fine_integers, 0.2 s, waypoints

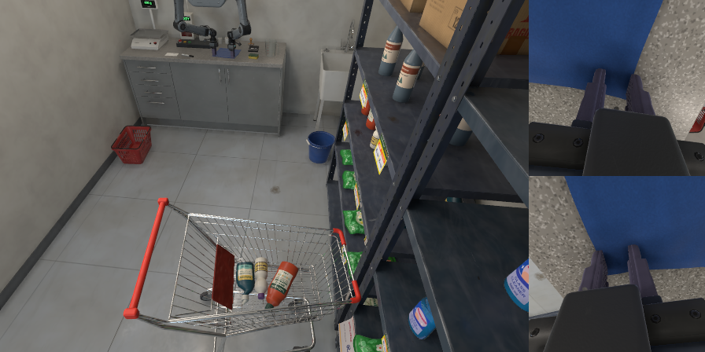R 249 -124 925, 0 -1 -100, 99 -13 0, 27. L 273 73 930, 0 0 -100, -99 13 0, 27. Base. Camera -2777 -770 2093, 73 7 -68, 11 -99 1
24857,-12361,92513,23571,20722,-74,2668,27268,7343,92993,20662,-23665,-49,2669,0,0,0

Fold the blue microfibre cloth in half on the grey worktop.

24855,-12362,92200,23579,20725,-75,2681,27313,7347,92865,20664,-23666,-51,2669,-6,9,0
